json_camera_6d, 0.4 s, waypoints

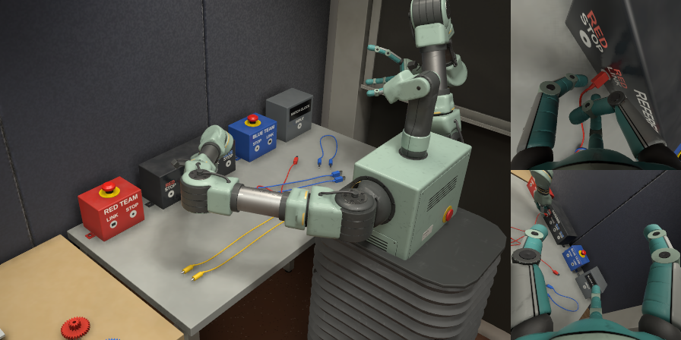R 358 -296 1700, -99 -2 16, 12 -80 59, 142, tips 0 -82 147, 71 41 147, -71 41 147. L -200 48 1751, -38 55 75, -63 -74 23, 33, tips 0 -28 102, 20 -11 146, -20 -12 147. Base. Camera 1027, 1 -85 -53
{"right": {"position": [0.358, -0.296, 1.700], "rotation": [-0.116, -0.605, -0.788, 0.115, -0.796, 0.594], "gripper": 0.142, "thumb": [0.000, -0.082, 0.147], "index": [0.071, 0.041, 0.147], "middle": [-0.071, 0.041, 0.147]}, "left": {"position": [-0.200, 0.048, 1.751], "rotation": [-0.681, 0.382, -0.625, -0.629, -0.743, 0.230], "gripper": 0.033, "thumb": [0.000, -0.028, 0.102], "index": [0.020, -0.011, 0.146], "middle": [-0.020, -0.012, 0.147]}, "base": [0.000, 0.000, 0.000]}

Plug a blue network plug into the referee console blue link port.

{"right": {"position": [0.358, -0.296, 1.700], "rotation": [-0.116, -0.605, -0.788, 0.115, -0.796, 0.594], "gripper": 0.142, "thumb": [0.000, -0.082, 0.147], "index": [0.071, 0.041, 0.147], "middle": [-0.071, 0.041, 0.147]}, "left": {"position": [-0.187, 0.014, 1.717], "rotation": [-0.681, 0.382, -0.625, -0.628, -0.743, 0.231], "gripper": 0.034, "thumb": [0.000, -0.028, 0.102], "index": [0.020, -0.011, 0.146], "middle": [-0.021, -0.011, 0.147]}, "base": [0.000, 0.000, 0.000]}
